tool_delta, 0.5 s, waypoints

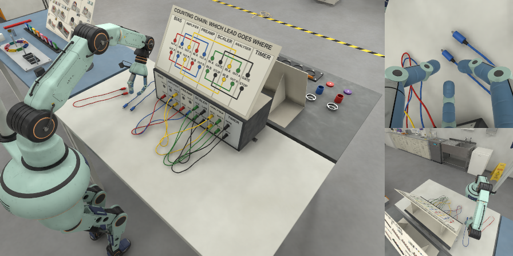R -300 845 1076, -25 79 -56, 39 61 69, 30, tips 0 -23 147, 20 11 146, -20 12 147. Base. Camera 925, 0 72 69, 100 0 0

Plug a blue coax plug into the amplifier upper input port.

R497516515507500492499i500500500m500501500 B500500500
